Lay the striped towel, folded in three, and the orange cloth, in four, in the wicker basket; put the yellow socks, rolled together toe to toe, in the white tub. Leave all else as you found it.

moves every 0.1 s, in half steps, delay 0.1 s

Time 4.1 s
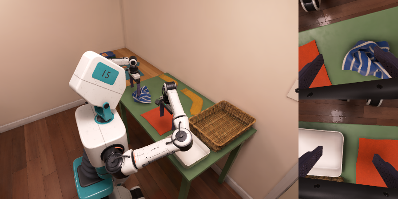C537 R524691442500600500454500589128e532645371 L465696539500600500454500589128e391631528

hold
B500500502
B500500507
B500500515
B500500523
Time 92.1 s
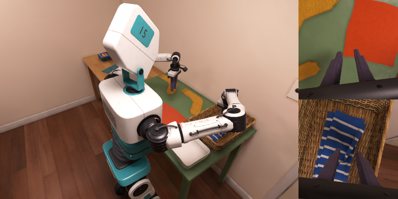C537 R625701455524595519561501421041e581619374 L542684524501600500445501417030e468624536

R463576484480512523500
R475546491487506516500
hold
R500500500
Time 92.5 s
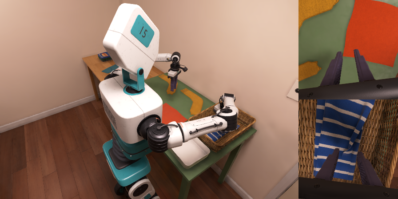C537 R617716452508599506554500416046e579628383 L542684524501600500445501417030e468624536

hold
R503504499500500500495
R507516499501500498500
R512532502502500496490
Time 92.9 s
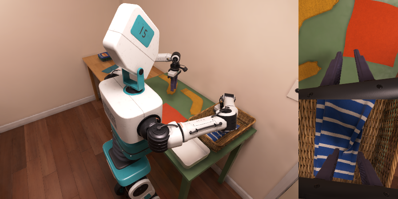C537 R617716452508600505554500416046e579628384 L542684524501600500445501417030e468624536

R514540503
R512540502502500496500
R508534502
R504526500
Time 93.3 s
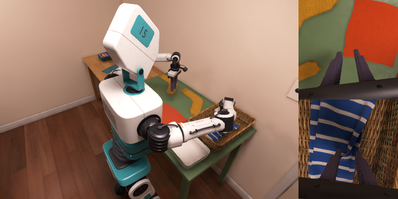C537 R620724452510599507554500416036e578633385 L542684524501600500445501417030e467624536

R502514501
hold
R500500500
R500500500500500500464
hold
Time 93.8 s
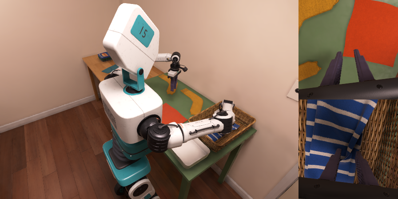C537 R620728452511599507554500416036e578636386 L542684524501600500445501417030e467624536

hold
hold
hold
hold
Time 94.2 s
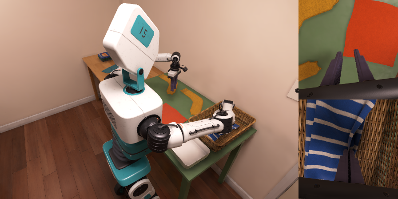C537 R620728452511599507554500416001e578635386 L542684524501600500445501417030e468624536

R501500498
R503490495
R505478491
R508472490
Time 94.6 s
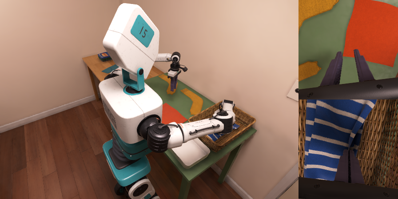C537 R621727452511599507554500416001e578635386 L542684524501600500445501417030e467624536

R506474489
R504484493
hold
hold
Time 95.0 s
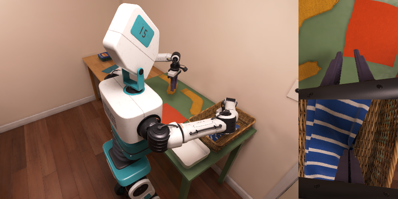C537 R622722450511599507554500416001e579632383 L542684524501600500445501417030e467624536

hold
hold
hold
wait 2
R504516493
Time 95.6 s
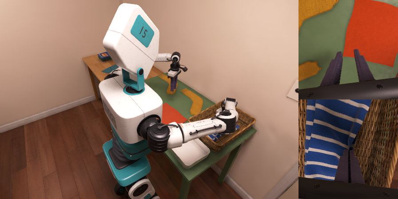C537 R622722450511599507554500416001e579632383 L542684524501600500445501417030e468624536

R508530486497500501520
R506522489
R501506498
hold
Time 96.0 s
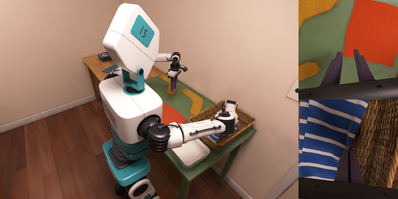C537 R623726448510599506554499416001e579634383 L542684524501600500445501417030e468624536

R501500498
hold
R501498498
R508482489
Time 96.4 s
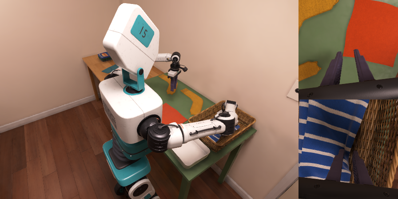C537 R623726448510599506554499416021e579634383 L542684524501600500445501417030e467624536

R511464479500498500500
R498440483503490499506
R483420493504482497500e510438457
R474408497502478496500e504432459
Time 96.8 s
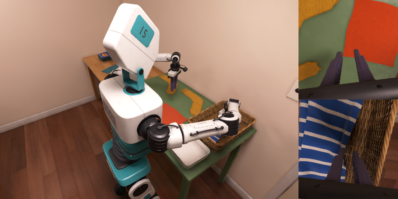C537 R624719445511599507557500418021e581629378 L542684524501600500445501417030e467624536

R471406498502478496500
R469406499503478499500
R471412498503478499500
R482446499501486498500
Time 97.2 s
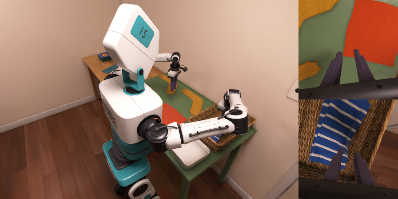C537 R618698444512599511570500428027e581616369 L542684524501600500445501417030e468624536

R493484501500496500505
R500502500499500502500
hold
R500500500500500500497
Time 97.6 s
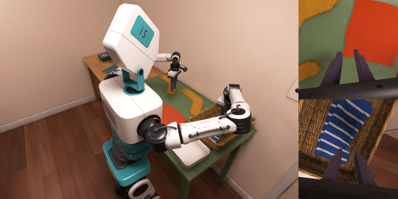C537 R615691444512598513574500433032e581613366 L542684524501600500445501417030e468624536

hold
hold
R484500516497488501500 L497506505500502500500
R464500533495476502500 L492514511500506500500
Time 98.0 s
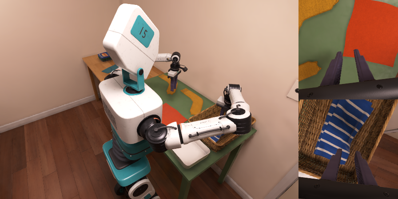C537 R615691444512598513574500433032e581613366 L542684524501600500445501417030e468624536

R446498548493466501500 L487522520500508500500
R434498558492458502500 L485526524500510500500
R427498563492452502500 L485528524500512500500
R426498564492452502500 L483528523500512500500
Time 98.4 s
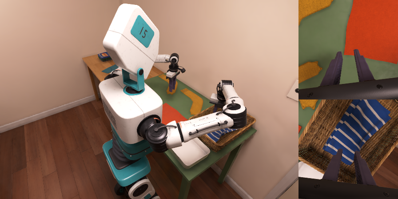C537 R605691454508599510588498453029e580613375 L539688528501600500440501420030e465626537

R429498564492452502500 L482528524500510500500
R429498564492452502500 L485528524500512500500
R430498562492454502500 L485530524500512500500
R431502560492454502500 L485530524500510500500
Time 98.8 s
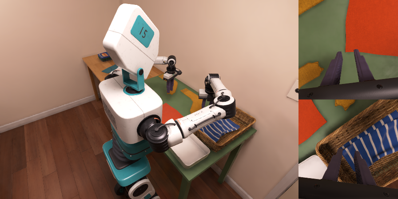C537 R589690468503600506599497489029e575614390 L536694533500600500433500426030e460629538

R437512557494452503500 L486532522500510500500
R446526548495454502500 L485536519499512502500
R460544540503462504500 L489542517499512502500
R469560531510470510500 L491548513498512504500
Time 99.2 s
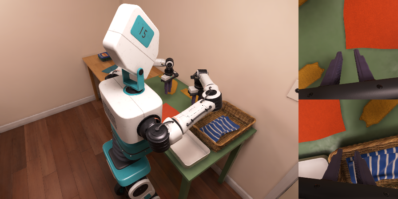C537 R575693480500600500597500525029e567618405 L532701538500600500427500432030e457631539

R481574522516474513500 L493554512498512504500
R489586517517474511500 L494558511498512504500
R491592513517474511500 L494560511498512504500
R492586510515474510500 L493556508498512504500
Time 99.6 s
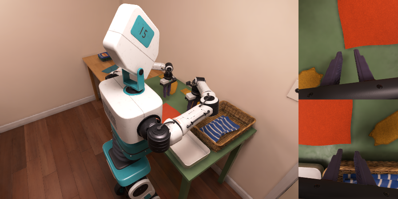C537 R570709486491599509589504546029e568629406 L531713541497600498421497439030e458636538

R497554505510484508500 L495534504
L499510502
hold
hold
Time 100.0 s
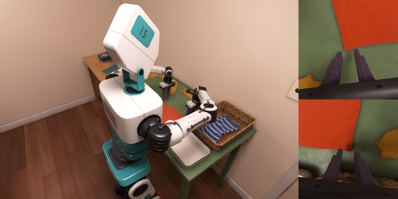C537 R569721487484598514582505557029e568638405 L530721542495600497418495444030e459639538

R496520507496500495500 L505520496
R491540513490500492500 L508538490498500499500
R485548515488500493500 L506546489
R489544512489500492500 L507544492
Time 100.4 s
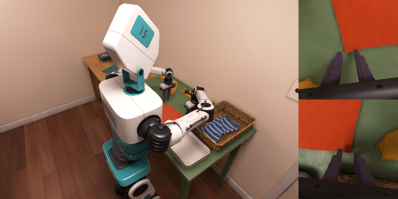C537 R568725488487598511582505556029e564640409 L531725541496600497418495444030e461641537

R492534507 L506534494
R497522501 L502524496
R502512501
R502506501
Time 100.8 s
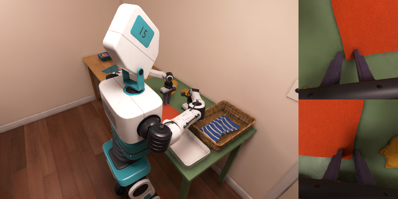C537 R566733490490599506583505556029e557644416 L532733540496600497418495444030e463644536

L499506502
R500506500500500500470 L500506500500500500470
hold
hold
hold
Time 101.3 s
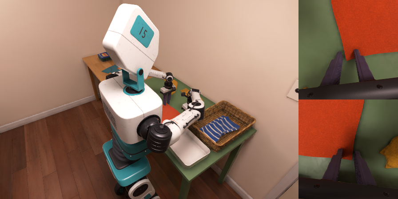C537 R566733490490599506583505556030e556644416 L532733540496600497418495444030e463644536

hold
R502506501 L497506501
hold
hold
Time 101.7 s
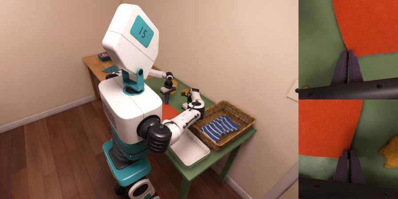C537 R566732490490599506583505556005e556644416 L532732540496600497418495444005e463644536

hold
R501508498 L497510501
R499500497 L494502499
R485474490 L482474490
R476450482e539452471 L470450484e465466515
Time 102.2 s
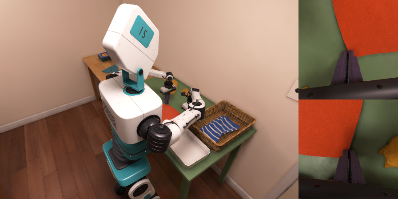C537 R566731490490599506583505556003e557643415 L532731540496600497418495444004e462644536

R481458485 L480458487e476472510
L492482493e492492502
hold
hold
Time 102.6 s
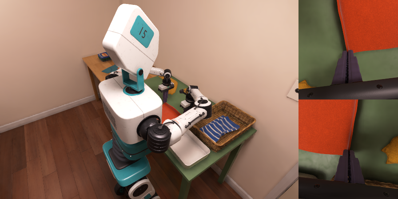C537 R562724487491599506583504556002e563637411 L528724537496600497418495444003e457639538

hold
hold
hold
hold
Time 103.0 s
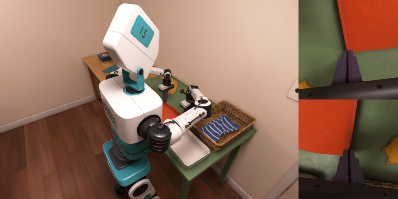C537 R562724487490599506583505556002e563637411 L528724537496600497418495444003e457639538

R485484490500500496500 L485484490499502497500
R467464477500500491500 L469466478497502494500
R451448464502500488500 L450450466492502489500
R438444455502500488500 L437444457491504488500
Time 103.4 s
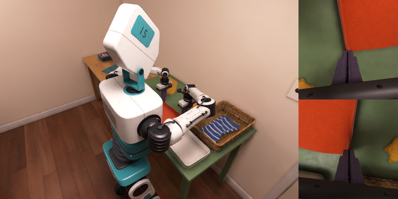C537 R557719484495600507583500556002e566632409 L523719534500600495417497445003e452638539

R428454447500502487500 L427452451491504488500
R423468444501502485500 L421468445489504487500
R421488445501500485500 L418490442489504487500
R420506443500500487500 L418508442490504490500
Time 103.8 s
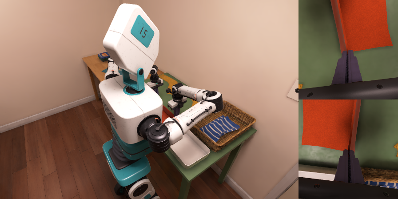C537 R541710473507599510583489555002e569619403 L507710523511599489415503447003e429634539

R421528444501500489500 L421528445491502491500
R426544448501500489500 L424542447491502491500
R436554454500500491500 L434552455492502493500
R448556462 L445558463496502495500
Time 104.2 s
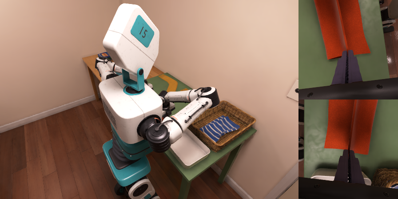C537 R525717461516598511581481555002e565616408 L490717511518597483415506448003e408631532

R462560473501500498500 L461560472
R474558481 L474556481
R487534491 L485534490
R495510497 L495512497
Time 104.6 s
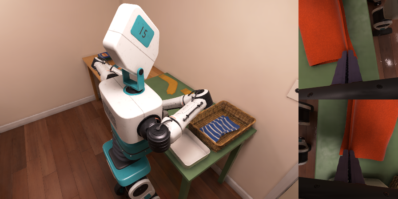C537 R517729456517598512581479555002e561623414 L482729505519596481414507449003e403630530

L498502499
R500502500
R502502501498500499517 L500502500500500500517
hold
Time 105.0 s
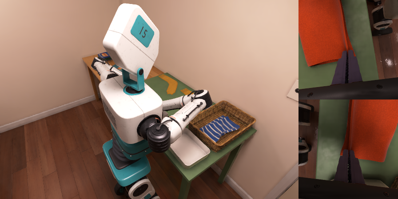C537 R517729456517598512581479555002e560624415 L482729505519596482414507449003e403630530

hold
hold
hold
hold
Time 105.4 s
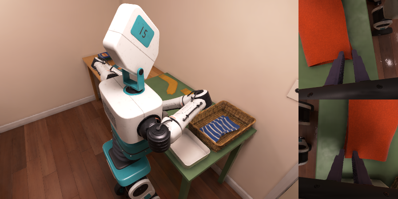C537 R517730456518598511581479555019e560624415 L482730505519596482415507449020e403630530

R501492498500500500508 L499494502500500500508
R504458493 L496466507
R511426483e516444475 L497440510500502500505
R527426467499500502500e530440453 L504448502502514501500
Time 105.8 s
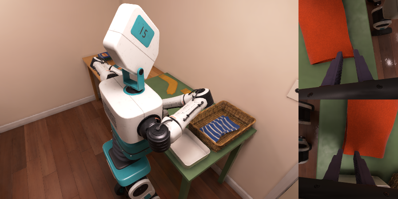C537 R518723455518598511581479555027e561622414 L481725506519596482414507449033e402629529

R541444450498500504500e544450433 L514470492504528500503
R552458437497500505500 L524488486506538501500
R558464431494502506505 L528496481508542502500
R557468429494502506500 L529500480511544501500
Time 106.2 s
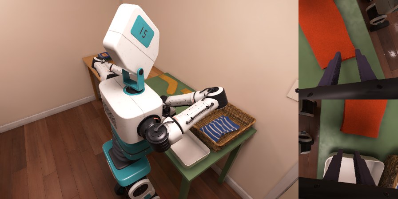C537 R527711443514598510581482555027e570610399 L485719504515597482405508469036e403629530

R559468430495500504500 L529500480509544500506
R560468428495500504500 L529500477509544500500e560516524
R560468428495500504505 L529500480509544500500e564512521
R559468430494500503497 L529500480509542500500
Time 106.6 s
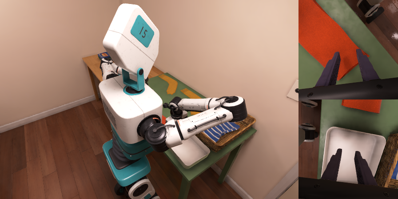C537 R540704427510599508582487555032e578605375 L491719500508598485400509504042e416634536

R559468430494500503500e497488384 L528502479509542500506
R560468428495500504500e486492379 L529500480509544500500
R560466428495500504500 L529500480509544500500
R557466429494500506500 L529500480509544500500
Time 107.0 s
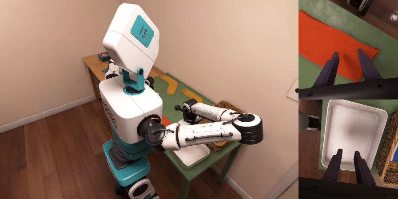C537 R553696412507600505582492556029e577602347 L498719495504599490407507537048e430637539

R559468430493500505500 L529500480509542500505
R562468429494500503500 L529500480509542500500
R562466429494502503500 L530500478509544500503
R560466428495502504500 L530500478509544500500
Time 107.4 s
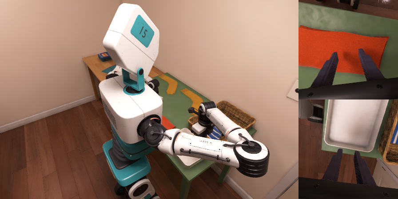C537 R566689396502600502582497556029e570607323 L504719490501600496425503566056e444639540

R557470433495500504500 L527500480506540501500
R536482458e480508473 L516500488504524500500
hold
hold
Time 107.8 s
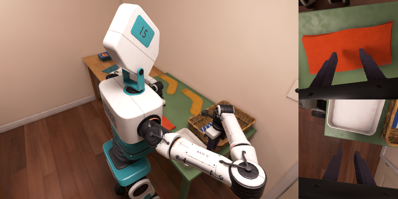C537 R575684385499600501583500556029e563613310 L509719487500600500442499582056e455641538

R500500500 L499500502500500500500
hold
L501504498
L503524499
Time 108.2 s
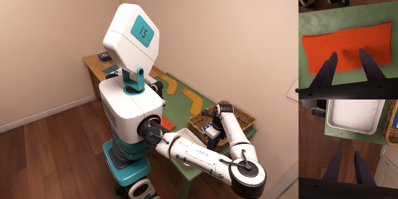C537 R575684385500600500583500556029e563612311 L509719487500600501442499582056e455641538

L504544500e505512498
L504554500
L506550501
L504538500
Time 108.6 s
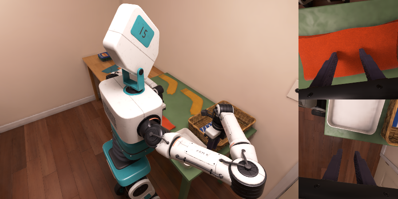C537 R575684385500600500583500556029e563612311 L510728487500600500442499582056e457643538

L502524501
L500512500
L500510500500500500490
L500510500500500500490
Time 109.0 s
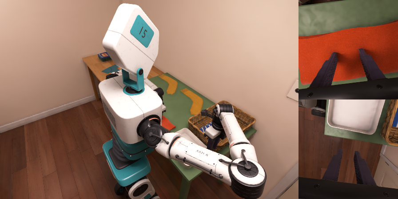C537 R575684385500600500583500556029e563612311 L510732487500600501442499582056e457646537

L500508500500500500490
hold
L497508501499500502490
L497508501499500502490
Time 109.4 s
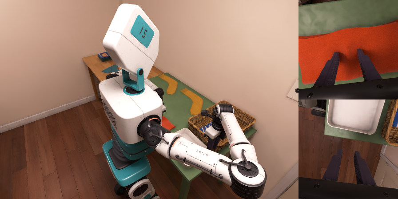C537 R575684385500600500583500556029e563612311 L510732487500600500443500582046e457646537

L497510501500500500490
L497510501500500500490
L497510501499498502490
L497510501499498502490
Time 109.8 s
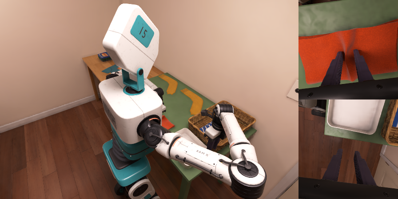C537 R575684385500600500583500556029e563612311 L510732487500600500443500582028e457646537

L497510501500500500490
L497510501500500500490
hold
L497510501499500502490
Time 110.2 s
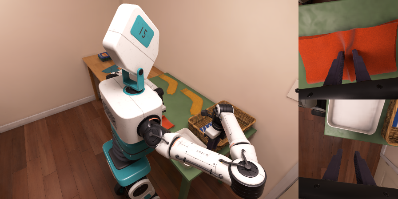C537 R575684385500600500583500556029e563612311 L510732487500600500442500582020e457646537

L497510501499500502490
L497510501500500500492
L497510501500500500493
L497510501499500502494
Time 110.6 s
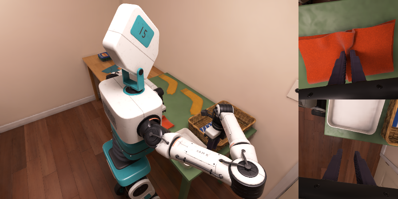C537 R575684385500600500583500556029e563612311 L510731487500600500443500582011e457646537

L497510501499500502495
L497508501500500500495
L497500501
L497468501
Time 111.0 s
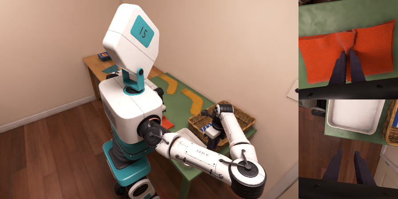C537 R575684385500600500583500556029e563612311 L510731487500600500443500582010e457646537

L497438501
L500450500
L501482498
L500498500
